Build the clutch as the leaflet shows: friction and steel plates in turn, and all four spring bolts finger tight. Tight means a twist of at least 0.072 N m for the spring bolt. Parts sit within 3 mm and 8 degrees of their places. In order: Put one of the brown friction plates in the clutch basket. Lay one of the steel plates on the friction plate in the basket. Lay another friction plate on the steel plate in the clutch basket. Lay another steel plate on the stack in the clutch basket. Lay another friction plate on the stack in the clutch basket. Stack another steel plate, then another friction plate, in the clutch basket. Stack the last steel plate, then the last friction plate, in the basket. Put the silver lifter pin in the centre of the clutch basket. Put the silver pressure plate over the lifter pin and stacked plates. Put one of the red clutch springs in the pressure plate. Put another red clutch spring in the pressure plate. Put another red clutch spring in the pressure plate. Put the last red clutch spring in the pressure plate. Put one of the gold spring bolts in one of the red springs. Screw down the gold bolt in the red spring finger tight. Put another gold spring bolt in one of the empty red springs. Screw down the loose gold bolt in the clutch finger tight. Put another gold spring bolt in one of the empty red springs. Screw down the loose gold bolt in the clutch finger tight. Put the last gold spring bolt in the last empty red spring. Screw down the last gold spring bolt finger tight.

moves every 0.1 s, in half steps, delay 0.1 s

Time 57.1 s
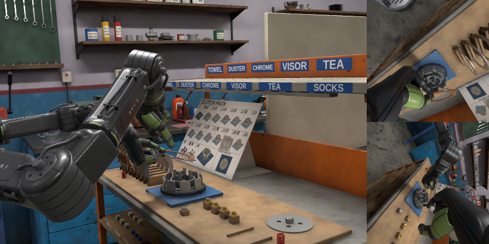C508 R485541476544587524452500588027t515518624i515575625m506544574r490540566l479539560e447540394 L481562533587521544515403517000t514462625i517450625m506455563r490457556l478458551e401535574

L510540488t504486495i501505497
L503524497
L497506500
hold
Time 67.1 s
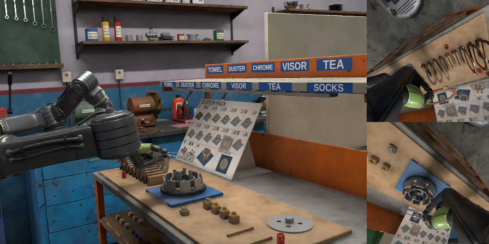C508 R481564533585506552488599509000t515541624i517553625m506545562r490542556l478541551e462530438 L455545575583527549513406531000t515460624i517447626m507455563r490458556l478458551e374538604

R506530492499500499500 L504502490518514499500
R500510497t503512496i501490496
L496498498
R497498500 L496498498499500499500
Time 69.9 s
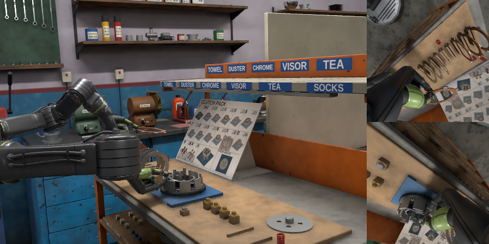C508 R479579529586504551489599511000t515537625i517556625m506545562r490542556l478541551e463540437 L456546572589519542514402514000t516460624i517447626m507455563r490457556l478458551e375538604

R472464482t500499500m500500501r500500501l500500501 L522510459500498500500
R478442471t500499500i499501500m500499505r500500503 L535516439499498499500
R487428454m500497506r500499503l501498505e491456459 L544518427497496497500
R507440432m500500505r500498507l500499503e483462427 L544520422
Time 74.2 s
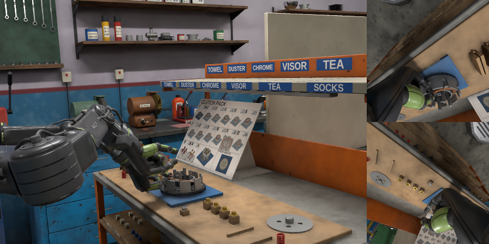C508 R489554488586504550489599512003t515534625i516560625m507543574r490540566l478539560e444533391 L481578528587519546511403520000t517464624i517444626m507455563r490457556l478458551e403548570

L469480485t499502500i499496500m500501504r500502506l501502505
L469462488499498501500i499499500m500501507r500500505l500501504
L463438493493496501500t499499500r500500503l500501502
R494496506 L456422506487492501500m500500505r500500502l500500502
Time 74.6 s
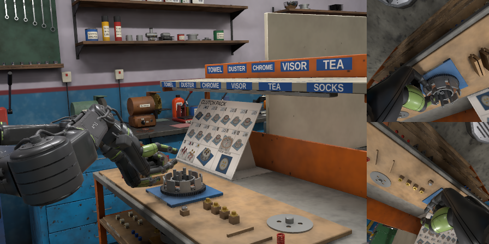C508 R489554488586504550489599512003t515533625i516560625m507543574r490540566l478539560e444533391 L474570526586520546511403522002t516466624i516440626m507457571r490458562l478460555e403545571

R480490525507506510500 L450426534476482504500r500500502
R465484550514514523500 L446438560466474505500m500500502r500500502
R453478572516520534500 L446446571460470505500r500500502l501500502e452442574
R446472585520522541500 L446446574457470505500e440420576
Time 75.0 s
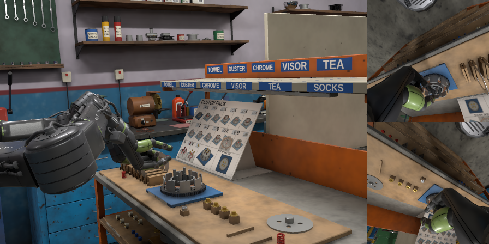C508 R484552495589511545479596519003t515533625i516560625m507543574r490540566l478539560e448531397 L464558534579532552509410542001t516465624i516441626m507457573r490459564l478460557e399542578

R441470586522524543500 L446444574457470505500e439456569
R443472585522526543500e528458593 L447448572459470506500r500501501l500500501
R444474586523526544500e519464592 L452452577459470506500
R446476588523524544500e515476591 L456460584457468505500r500501501
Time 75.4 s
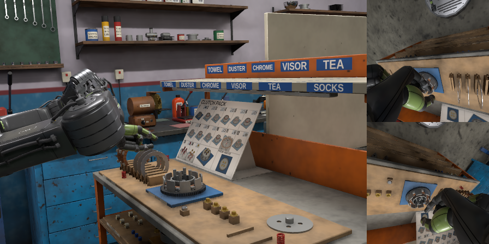C508 R471547516588538530452577543003t515533625i516560625m507543574r490540566l478539560e458519423 L451546553564555554498431572001t516465624i516441626m507457574r490459565l478460559e383532597

R453484592523524544500e511486589 L464476593456468506500
R461492595523526544500 L472486596456470506500
R468502597523526544500 L479498600457470505500
R477510597524524543500 L485506600459470503500
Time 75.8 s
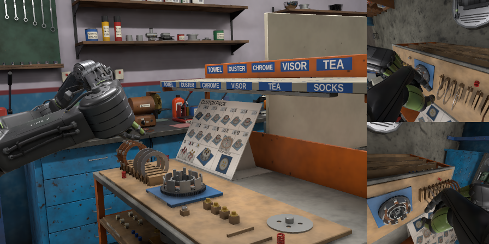C508 R462546534577559522442552562003t515533625i516560625m507543574r490540566l478539560e459517438 L445544571551572547484455588001t516465624i516441626m507457574r490460566l478460559e372536606

R484516596524524543500 L488510600460470505500
R488522594524524543500 L489510599460470505500
R494526592525524540500e497532561 L491514597460472505500
R498530588522522537500 L494520595465474503500
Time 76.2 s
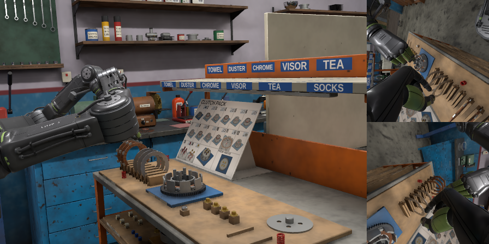C508 R458552559555581521445516582003t515533625i516560625m507543574r490540566l478539560e459525458 L442548596538588529462487592001t516465624i516441626m507457574r490460566l478460559e358544613

R504538568516516529500 L500530575474480502500
R512544547511512517500 L506538550483488502500
R521544527507506507500 L512542527490494501500
R521538513504502502500 L514538512497496500500
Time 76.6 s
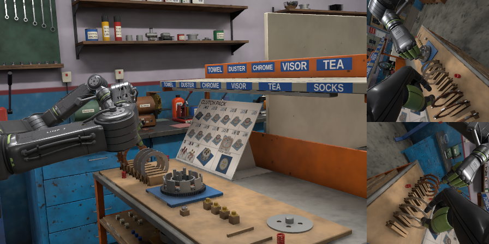C508 R459560571544587523451502587003t515533625i516560625m507543574r490540566l478539560e459531466 L442556609534592518453500588001t516465624i516441626m507457574r490460566l478460559e355548613

R513522505503500500500 L508522503
hold
hold
hold
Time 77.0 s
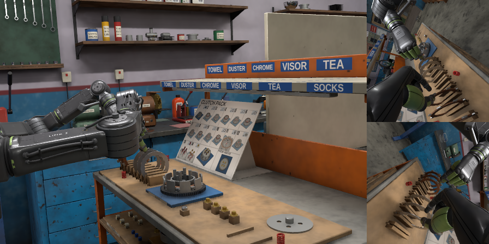C508 R461565572544587524452500588003t515533625i516560625m507543574r490540566l478539560e459535467 L444560610534592518452500588001t516465624i516441626m507457574r490460566l478460559e355550613

hold
R502498496 L502498496
R502498493 L502498493
hold
R499498496
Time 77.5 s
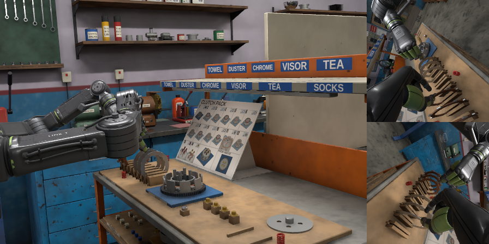C508 R462565572544587524452500587003t515533625i516560625m507543574r490540566l478539560e459535466 L444560610534592518452500588001t516465624i516441626m507457574r490460566l478460559e355550613

hold
hold
R506512500 L504512502
R514524503501500501500 L510526504501502499500
R517528506 L513530505
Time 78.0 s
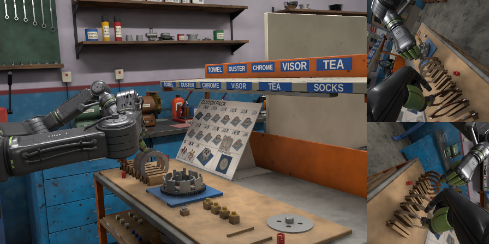C508 R463567572544587524451500587003t515533625i516560625m507543574r490540566l478539560e459537466 L445562610534592519452500588001t516465624i516441626m507457574r490460566l478460559e355552613

R514524506 L510524502
R506514500 L504514499
hold
hold
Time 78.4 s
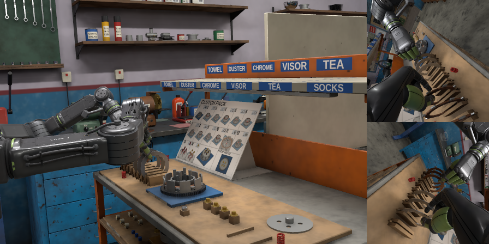C508 R465571573543587524451500587003t515533625i516560625m507543574r490540566l478539560e459539467 L447567611534592519453500588001t516465624i516441626m507457574r490460566l478460559e356553612

R500496497
Rt500506500i500495500 Lt499495500i500506500
hold
Rt500506500i500495500 Lt500495500i501507500
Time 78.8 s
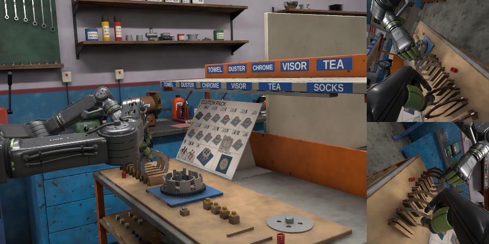C508 R465571573543587524452499587000t515536625i516558626m507543574r490540566l478539560e459539467 L447567611534592519453500588000t515463624i516444626m507457574r490460566l478460559e356553612

Rt500506500i501495500 Lt500495500i501505499
Ri501495500 Lt501497499
Rt500504498i500496498 Lt501493497i501508497m500500498r500500498l500500499
Rt501508497i501492497m500500498r500500498l501501498 Lt501489495i502513495m500500497r500500497l501500497
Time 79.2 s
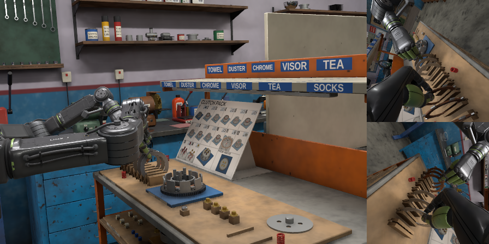C508 R465571573543587525452499587000t515541625i516555626m507543574r490540566l478539560e459539467 L447567611534592519453500588000t515461625i516446626m507457574r490460566l478460559e356553612

Rt501513495i502489495m500500497r500500497 Li502512495m500500497r500500497
Rt501512496m500500497r500500497l501500497 Lt501488496i502511496m500500497r500500497l501499498
Rt501512496i502489496m500500497r500500497l500500497 Lm500500497r500500497l500500498
R499494496m500500497r500500497 L499494499m500500497r500500497l500500498
